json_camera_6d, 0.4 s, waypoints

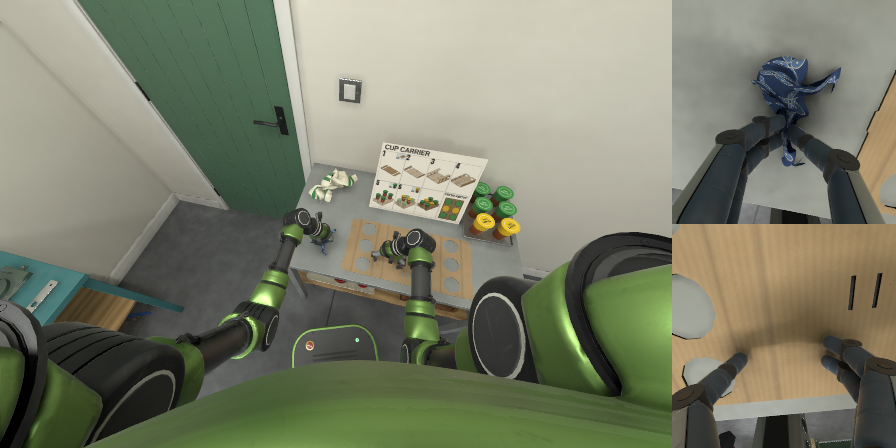R 212 157 933, 3 50 87, 97 19 -14, 82, tips 0 -49 145, 12 50 147, -12 49 146. L -61 75 970, 1 37 93, 100 6 -3, 0, tips 0 11 147, 12 -7 148, -12 -6 148. Base. Head -6 60. Camera 1684, 0 -50 -87
{"right": {"position": [0.212, 0.157, 0.933], "rotation": [0.236, -0.847, 0.477, 0.971, 0.192, -0.140], "gripper": 0.082, "thumb": [0.000, -0.049, 0.145], "index": [0.012, 0.050, 0.147], "middle": [-0.012, 0.049, 0.146]}, "left": {"position": [-0.061, 0.075, 0.970], "rotation": [0.066, -0.926, 0.372, 0.998, 0.058, -0.035], "gripper": 0.000, "thumb": [0.000, 0.011, 0.147], "index": [0.012, -0.007, 0.148], "middle": [-0.012, -0.006, 0.148]}, "base": [0.000, 0.000, 0.000], "head": [-0.104, 1.046]}

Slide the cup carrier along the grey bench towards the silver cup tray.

{"right": {"position": [0.214, 0.164, 0.938], "rotation": [0.235, -0.845, 0.480, 0.972, 0.189, -0.142], "gripper": 0.066, "thumb": [0.000, -0.038, 0.146], "index": [0.012, 0.050, 0.147], "middle": [-0.012, 0.042, 0.148]}, "left": {"position": [-0.060, 0.074, 0.970], "rotation": [0.067, -0.926, 0.372, 0.998, 0.058, -0.034], "gripper": 0.063, "thumb": [0.000, 0.041, 0.146], "index": [0.012, -0.041, 0.147], "middle": [-0.012, -0.042, 0.147]}, "base": [0.000, 0.000, 0.000], "head": [-0.106, 1.044]}
